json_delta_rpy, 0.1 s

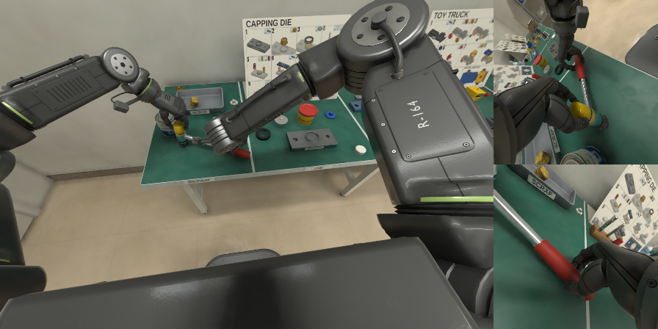R 484 -11 28, 0 0 -100, 94 -35 0, 22, tips 12 21 104, 19 56 105, 5 55 105, -8 35 47, -18 35 43. L 545 156 100, 9 11 -99, 10 99 12, 17, tips 14 -18 104, 13 -57 106, 6 -38 53, -9 -36 47, -18 -35 43. Base. Camera 122 -8 482, 54 -7 -84, -13 -99 0

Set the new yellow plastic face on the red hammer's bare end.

{"right": {"grip": 0.09}, "left": {"rotation": {"roll": 0.2, "pitch": 0.3, "yaw": -2.4}, "grip": 0.02}}
